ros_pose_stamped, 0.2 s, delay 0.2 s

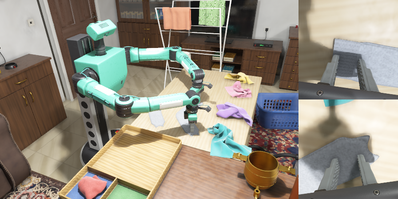R 749 -128 801, 0 1 -100, 40 -92 -1, 34. L 688 170 800, 0 0 -100, -26 -96 0, 34. Base. Camera 1082 -1212 1668, -42 75 -51, 89 45 -7
right_pose: {position: {x: 0.7494, y: -0.1282, z: 0.8006}, orientation: {x: -0.979, y: -0.203, z: -0.002, w: 0.004}}
right_gripper: {position: 0.0341}
left_pose: {position: {x: 0.6879, y: 0.1703, z: 0.7999}, orientation: {x: 0.991, y: -0.132, z: 0.002, w: 0.002}}
left_gripper: {position: 0.0338}
base: {forward: 0.0000, left: 0.0000, turn_left: 0.000}

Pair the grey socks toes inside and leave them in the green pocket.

right_pose: {position: {x: 0.7494, y: -0.1282, z: 0.7982}, orientation: {x: -0.979, y: -0.203, z: -0.002, w: 0.004}}
left_pose: {position: {x: 0.6876, y: 0.1705, z: 0.7972}, orientation: {x: 0.991, y: -0.132, z: 0.003, w: 0.002}}
left_gripper: {position: 0.0333}
